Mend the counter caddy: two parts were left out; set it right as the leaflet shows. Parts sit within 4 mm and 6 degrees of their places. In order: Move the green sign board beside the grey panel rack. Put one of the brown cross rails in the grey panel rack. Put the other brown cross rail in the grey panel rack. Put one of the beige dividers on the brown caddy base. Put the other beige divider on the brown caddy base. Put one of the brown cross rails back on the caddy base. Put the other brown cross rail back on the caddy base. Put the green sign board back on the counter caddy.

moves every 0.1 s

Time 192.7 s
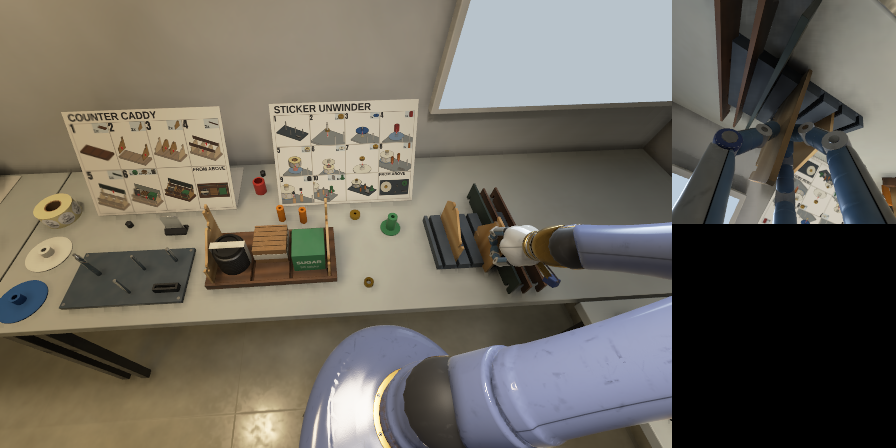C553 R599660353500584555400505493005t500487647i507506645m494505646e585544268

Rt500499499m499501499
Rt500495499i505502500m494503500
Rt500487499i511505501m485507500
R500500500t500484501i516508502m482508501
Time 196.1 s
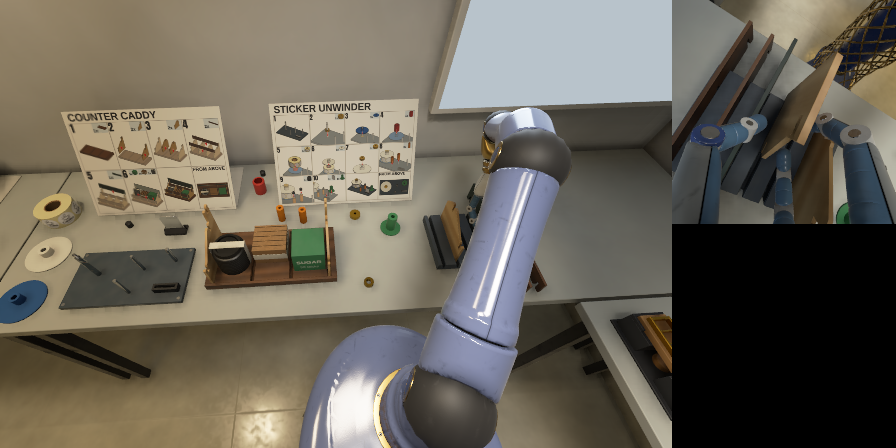C553 R598662367508583446400504491044t500470647i526515647m474515647e567575331

R500505505490500499500
R500504503493500500500
hold
hold
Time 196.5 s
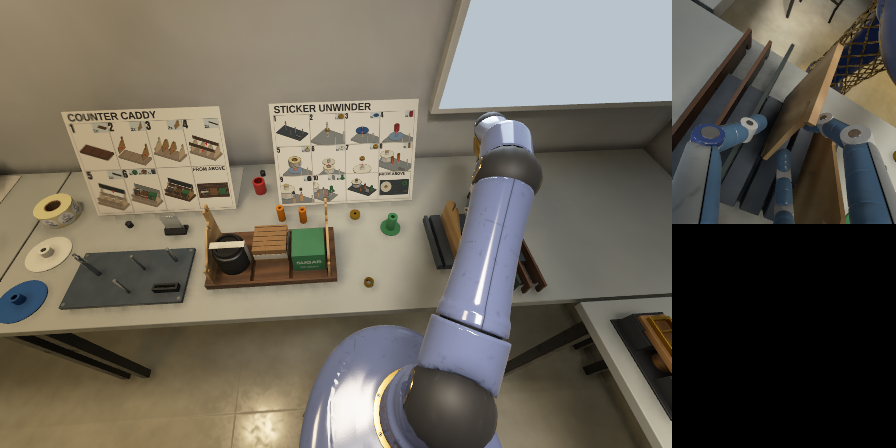C553 R598663368509577436400504491044t500470647i526515647m474515647e567585336

hold
R499500501499499500500t500505500i496497500m504498500
hold
R499500500t500505500i496497500m504498500
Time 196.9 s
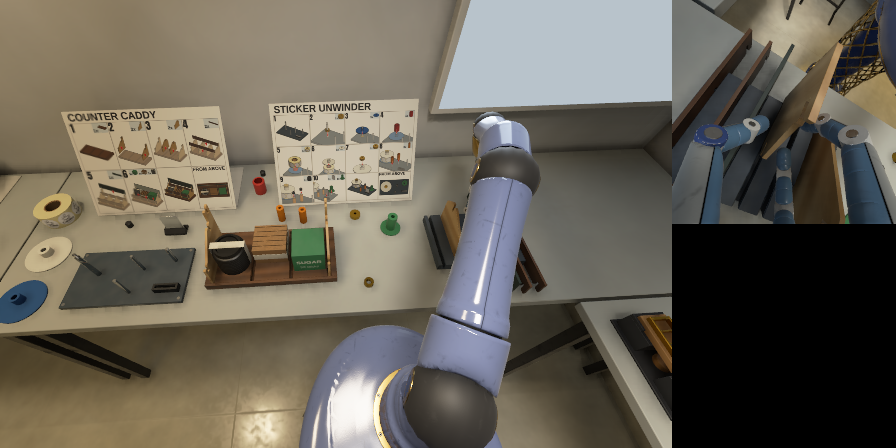C553 R598663368509576436401504490040t500473647i524514647m475514647e567586337

Rt500505500i495497500m504498500
Rt500505500i495498500m504498500
Rt500505500i495498500m504498500
Rt500505500i495497500m504498500
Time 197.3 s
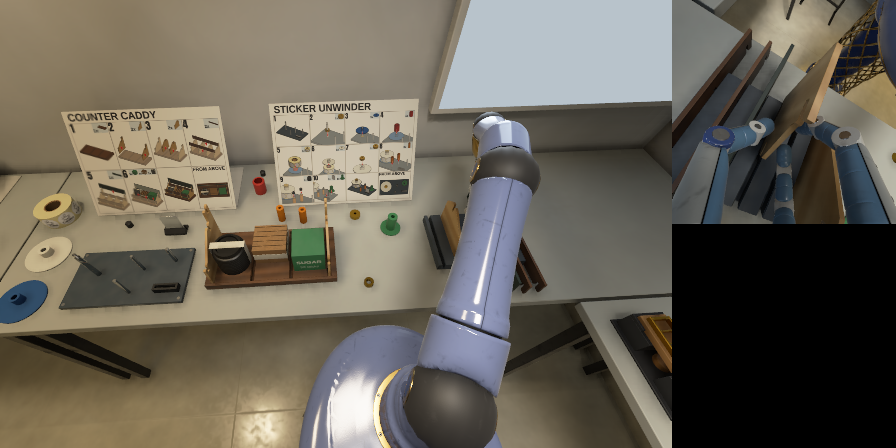C553 R598663368509576436401504490027t500480647i518511647m480511647e566586337

Rt500505500i495497500m504498500
Rt500505500i495497500m504497500
Rt500505500i495497500m504497500
Rt500505500i495497500m504497500
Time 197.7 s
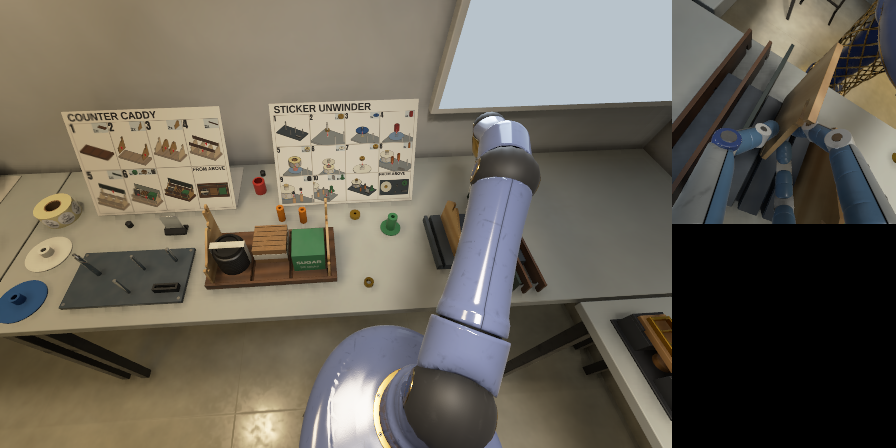C553 R598663368509576436401504490015t500486647i512507647m485508647e566586337

Rt500505500i495497500m505498500
Rt500500499i494496499m505498500
Ri494495499m501500500
Rt500505498i495496497m504497498
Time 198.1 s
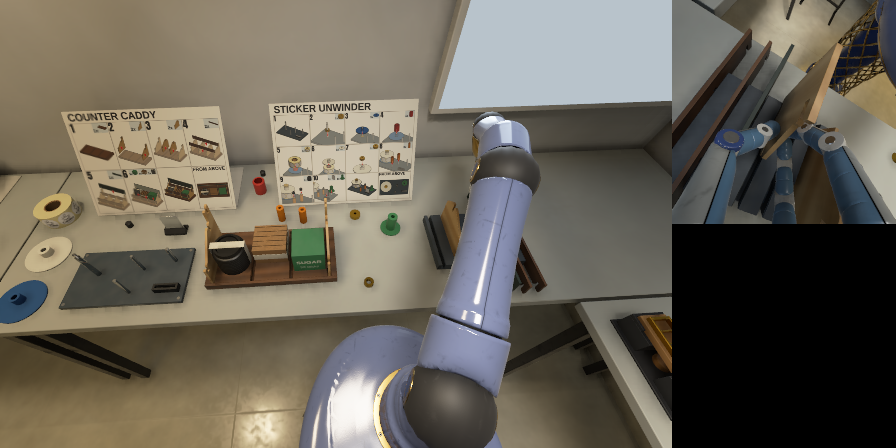C553 R598663368509576436401504490008t500486647i508506648m489507647e566586337

R500498500t500514495i488492492m512493493
R500492500t500520490i482488485m519488487
R500485500t500521488i481485483m519487485
R500483500i482485484m517487486
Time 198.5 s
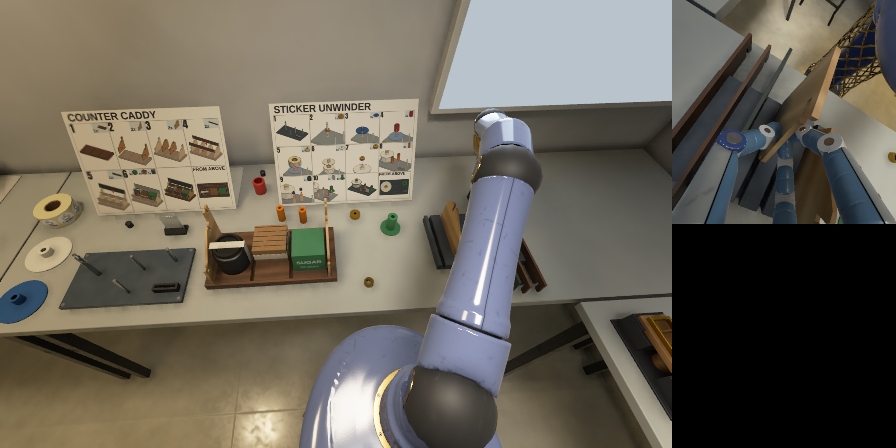C553 R598659368509576436401504490002t500489647i504506646m493506645e566584336

R500484500t500519489i482485485m516488487
R500490500m518488487
hold
hold
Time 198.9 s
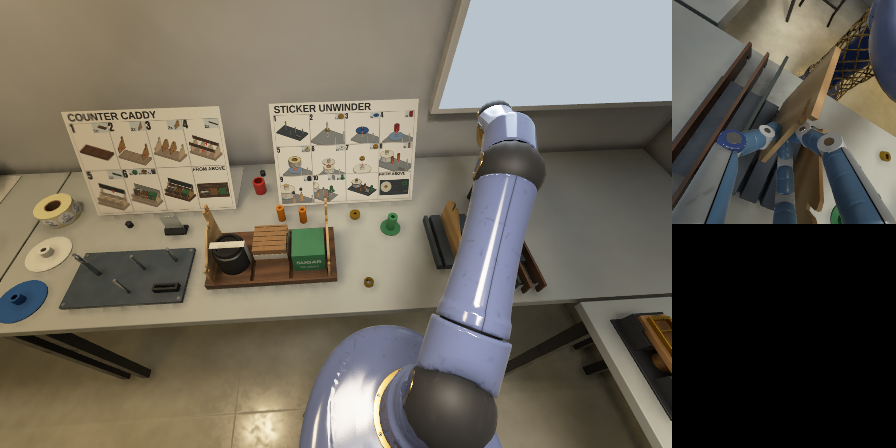C553 R598655368509576436401504490002t500489647i504506646m494506645e566582335

hold
R500497499502500500500i483484486
R500493497506500500500
R501489496511500501500
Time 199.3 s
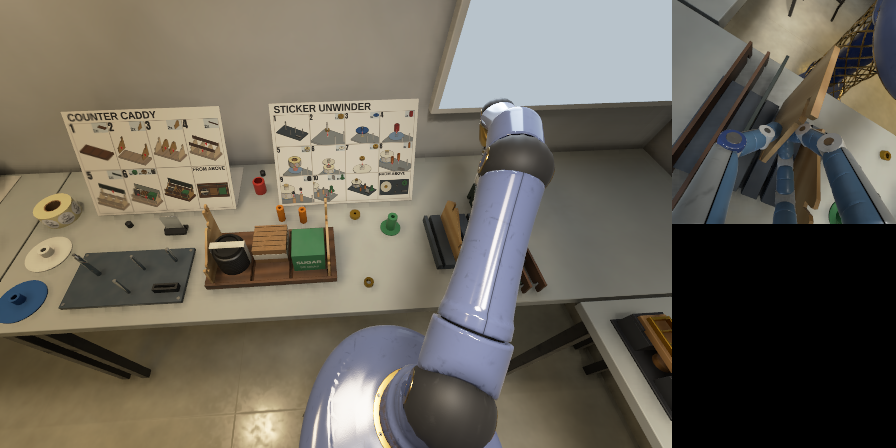C553 R598653368509580441401504490002t500489647i505505646m494506645e566578333

R501486495514500501500i480486484
R501485495515501501500
R500485496517501501500
R500489498518500501500
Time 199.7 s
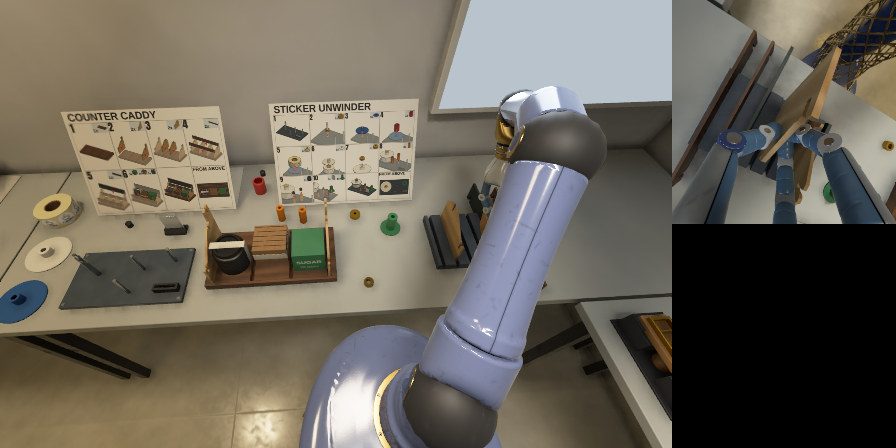C553 R598648366507592462400505492002t500489647i505506646m494506645e566561322

R501493499517500501500
R501496500517500501500
R500497501518500501500
R500496500518500501500
